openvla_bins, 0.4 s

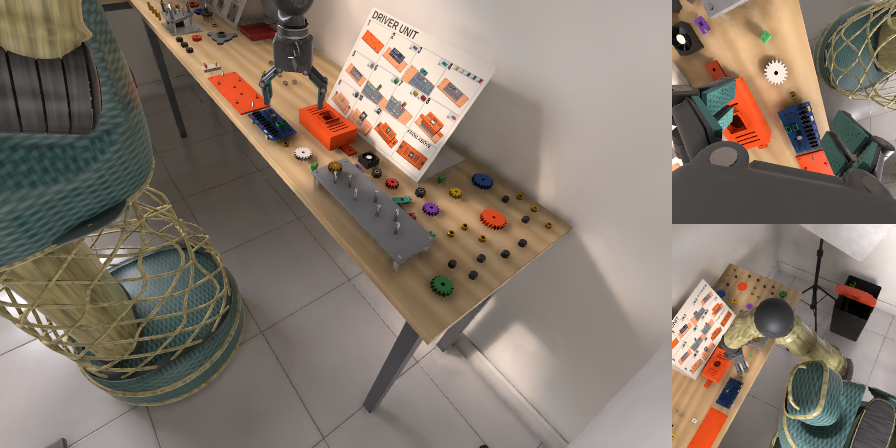R -100 -294 812, -8 65 75, -100 -8 -3, 112. Base. Camera 568, 7 -65 -75

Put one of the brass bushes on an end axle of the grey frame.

122 138 138 128 130 131 164 128 128 128
